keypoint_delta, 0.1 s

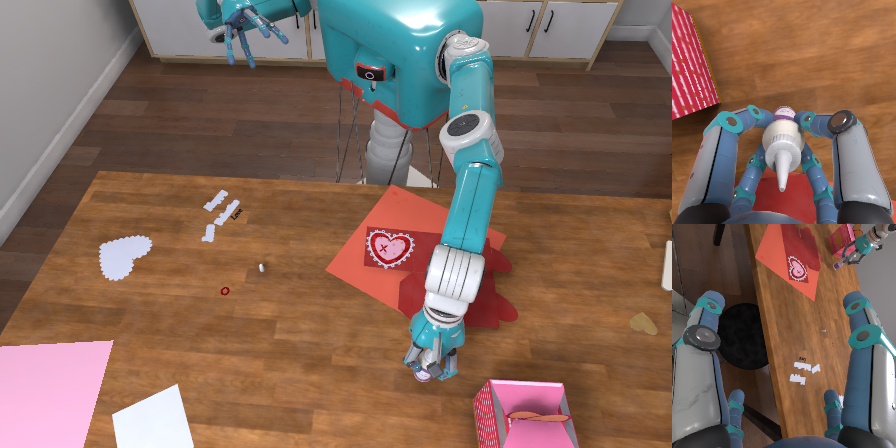R -196 537 933, 47 62 -63, -78 -4 -62, 126, tips 0 -73 123, 72 0 123, 0 72 123, -72 0 123. L 139 721 257, -6 97 -23, -86 -16 -48, 30, tips 0 22 123, 22 0 123, 0 -22 123, -21 0 123. Camera 811, -2 79 61, 100 3 0

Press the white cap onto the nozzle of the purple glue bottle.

L501502508514501501489497487t500490496i486500494m500515493r515500494
